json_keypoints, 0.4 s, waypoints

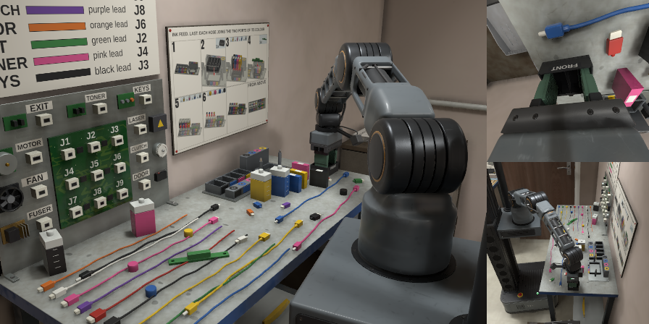R 342 -545 875, 0 0 -100, 18 98 0, 40. Base. Camera 4 690 1301, 42 -85 -32, -90 -44 0
{"arm": {"points": [341.8, -544.5, 995.2, 336.8, -574.4, 875.2, 347.8, -514.9, 875.2]}, "base": [0.0, 0.0, 0.000]}

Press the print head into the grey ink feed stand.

{"arm": {"points": [342.8, -544.0, 995.2, 340.6, -554.7, 875.3, 344.3, -534.6, 875.2]}}
